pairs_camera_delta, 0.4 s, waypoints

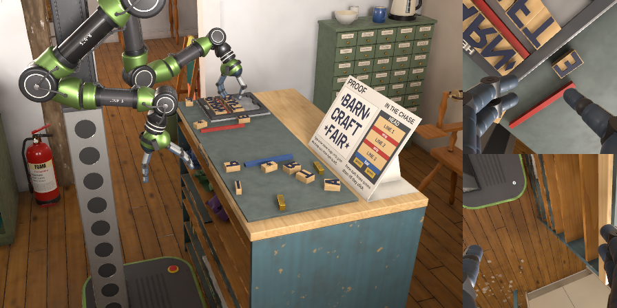R -198 53 1579, 27 83 49, 95 -32 2, 126, tips 0 -75 146, 12 74 147, -12 74 147. L 0 -242 2073, 0 88 48, 89 21 -39, 50, tips 0 35 145, 12 -32 147, -12 -32 147. Base. Camera 876, -1 -89 -47

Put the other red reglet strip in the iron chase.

R: position x=+0 y=+0 z=+0 index index_x=+0 index_y=+0 index_z=+0 middle middle_x=+0 middle_y=+0 middle_z=+0 | L: position x=-30 y=+53 z=-53 rotation rx=-0.1 ry=+32.8 rz=+17.7 grip=-15 thumb thumb_x=+0 thumb_y=-9 thumb_z=+0 index index_x=+0 index_y=+7 index_z=+0 middle middle_x=+0 middle_y=+6 middle_z=+0 | base forward=+0 left=+0 turn_left=+0.0
